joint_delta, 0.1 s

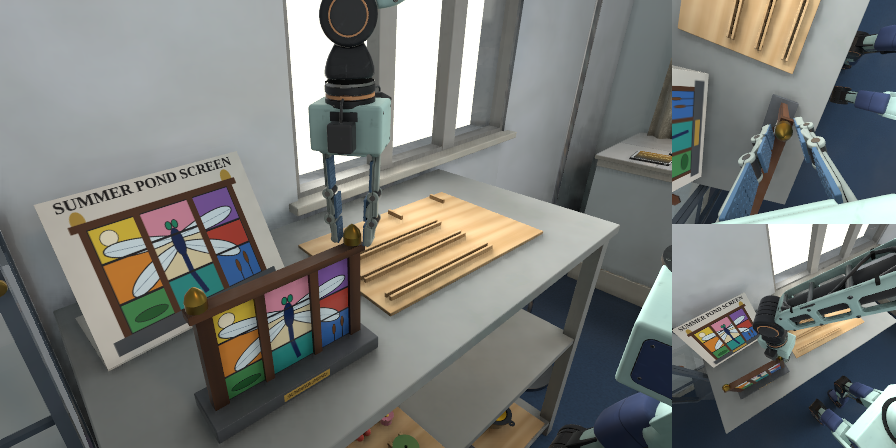R joints 10 28 41 108 -22 53 -74, 449 177 216, -1 0 -100, -90 -44 1, 35. Torso joints 380. Base. Camera 83 585 504, 62 -63 -46, -72 -69 -3

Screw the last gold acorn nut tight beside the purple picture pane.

R545521564501454514249501 B500500500
